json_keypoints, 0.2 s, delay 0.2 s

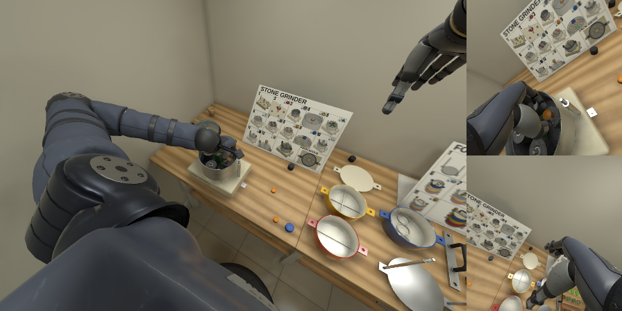R 550 3 518, 0 0 -100, 100 0 0, 96, tips 15 -12 123, 21 106 124, 4 106 125, -13 107 122, -28 104 102. L 427 339 151, 0 0 -100, -98 -21 0, 11, tips 18 -28 123, 16 -65 125, 7 -45 63, -10 -43 56, -22 -41 51. Base. Head 40 52. Camera 108 49 711, 48 40 -78, 64 -77 0
{"right": {"points": [549.9, 3.1, 637.5, 491.8, 3.0, 517.6, 607.8, 3.0, 517.5], "thumb": [14.9, -12.0, 123.1], "index": [21.1, 105.7, 124.2], "middle": [3.9, 106.2, 125.3], "ring": [-12.6, 106.7, 121.6], "little": [-28.2, 104.4, 102.2]}, "left": {"points": [426.5, 339.8, 270.9, 411.5, 336.1, 150.9, 442.2, 342.7, 150.9], "thumb": [17.6, -28.4, 123.5], "index": [15.6, -64.9, 124.6], "middle": [6.8, -44.7, 62.6], "ring": [-10.2, -42.6, 55.8], "little": [-21.6, -41.4, 51.1]}, "base": [0.0, 0.0, 0.000], "head": [0.698, 0.900]}

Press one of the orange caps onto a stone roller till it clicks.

{"right": {"points": [549.6, 2.3, 637.1, 491.5, 2.3, 517.1, 607.5, 2.3, 517.1], "thumb": [14.9, -11.9, 123.1]}, "left": {"points": [426.5, 338.5, 275.7, 409.9, 334.5, 155.7, 443.8, 341.8, 155.8], "thumb": [15.2, -25.8, 124.5], "index": [15.1, -67.7, 125.7], "middle": [5.8, -43.7, 71.8], "ring": [-10.2, -40.9, 63.7], "little": [-20.9, -38.8, 57.8]}, "base": [-0.2, 0.0, 0.000], "head": [0.697, 0.900]}
